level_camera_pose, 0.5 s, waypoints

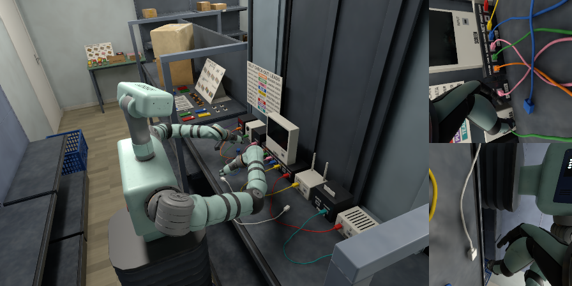R -5 812 1011, -33 71 62, -88 0 -47, 17, tips 13 19 104, 13 60 105, 6 37 62. L 81 813 1278, 12 71 70, -99 0 17, 21, tips 13 -16 104, 13 -62 105, 6 -37 62. Base. Camera 882, -4 53 85, 100 7 0
R499703503467571562412500453017t500500500i500500500m500500500 L520703569512571570401500517021t500500500i500500500m500500500 B500500500

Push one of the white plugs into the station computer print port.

R494716510474571566407500464017i500499500 L520703569512571570401500517020
